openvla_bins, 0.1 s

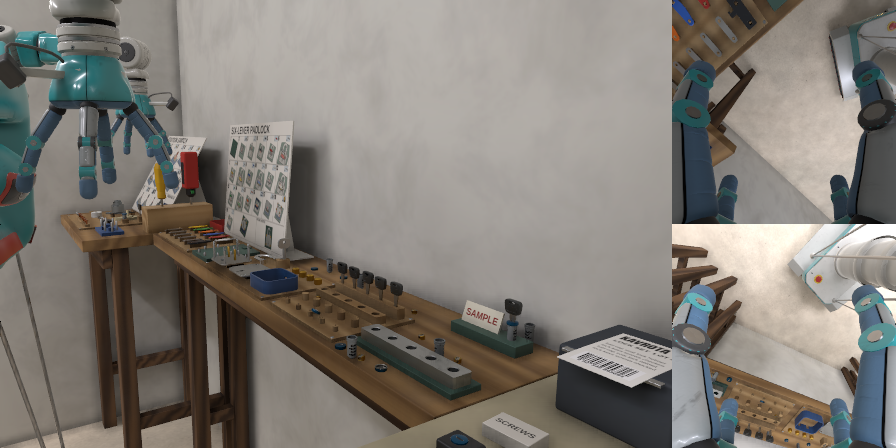R -252 -47 588, 0 98 17, -26 -17 95, 126, tips 0 -73 123, 72 0 123, 0 72 123, -72 0 123. L -453 -167 1261, 0 98 18, 64 14 -75, 126, tips 0 73 123, 73 0 123, 0 -73 123, -73 0 123. Base. Camera 294, 0 -98 -18

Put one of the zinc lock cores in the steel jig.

128 128 128 128 128 128 255 128 128 128 128 128 128 128 128 128 128 128 128 128 128 128 128 128 128 255 128 128 128 128 128 128 128 128 128 128 128 128 135 127 140
